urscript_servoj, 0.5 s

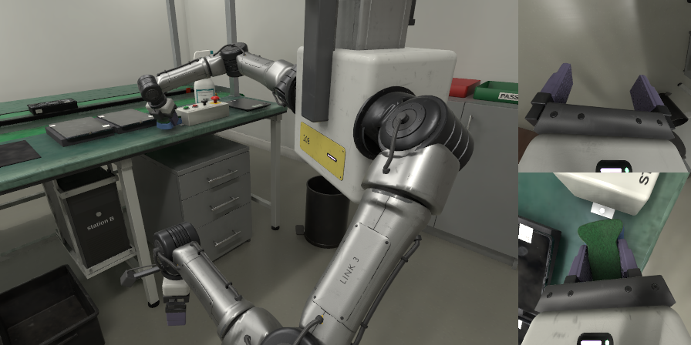R joints -44 103 29 86 72 -96 -50, 390 -697 820, -31 -49 -82, -82 57 -3, 41. L joints 39 20 -66 103 42 -91 -122, 438 23 587, 9 -13 -99, -18 -98 11, 94. Torso joints 136. Base. Camera 412 599 1156, -26 -87 -42, -95 30 -2
servoj([-0.7732, 1.7908, 0.4988, 1.5085, 1.2586, -1.6694, -0.8681]) # right
rq_move(143) # right
servoj([0.6888, 0.3539, -1.1512, 1.7957, 0.7410, -1.5970, -2.1377]) # left
rq_move(0) # left
set_torso([0.136])
set_base([0.000, 0.000, 0.0000])

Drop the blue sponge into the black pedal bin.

servoj([-0.4498, 1.5174, 0.6021, 1.8670, 1.0029, -1.8293, -0.8227]) # right
rq_move(152) # right
servoj([0.6894, 0.3532, -1.1512, 1.7948, 0.7409, -1.5969, -2.1380]) # left
